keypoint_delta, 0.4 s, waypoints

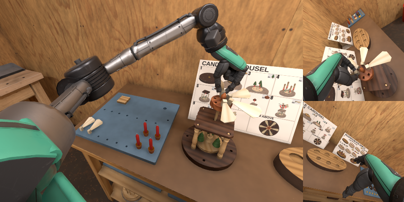R 539 176 -57, 15 97 20, 57 -25 78, 96, tips 15 -12 123, 21 106 124, 4 106 125, -13 107 122, -28 104 102. L 220 240 383, -4 100 4, -98 -5 21, 1, tips 15 -35 124, 16 -57 125, 7 -45 63, -10 -43 56, -22 -42 51. Base. Head 36 32. Camera 508, -3 58 81, 100 5 0

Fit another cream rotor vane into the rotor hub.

R500500500 L500508500503501500495501502t501487496i502512496m500501501r500500500l500500500 B500500500
